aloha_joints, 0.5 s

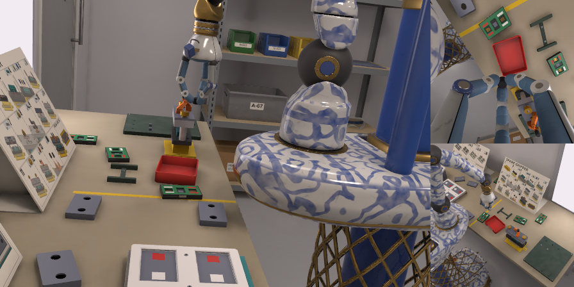R joints 18 0 -21 137 3 43 18, 288 -176 199, 3 2 -100, 50 -86 0, 10, tips 0 -13 146, 12 7 146, -11 6 146. Torso joints 577. Base. Camera 490 927 426, -22 -93 -29, -97 19 12
[0.318, 0.004, -0.369, 2.384, 0.054, 0.744, 0.316, 0.07, 0.000, -0.013, 0.146, 0.012, 0.007, 0.146, -0.011, 0.006, 0.146, 0.577, 0.000, 0.000, 0.000]

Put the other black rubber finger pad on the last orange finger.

[0.533, 0.251, -0.465, 2.097, 0.189, 0.820, 0.195, 0.00, 0.000, -0.008, 0.143, 0.005, 0.003, 0.142, -0.003, 0.002, 0.142, 0.577, 0.000, 0.000, 0.000]
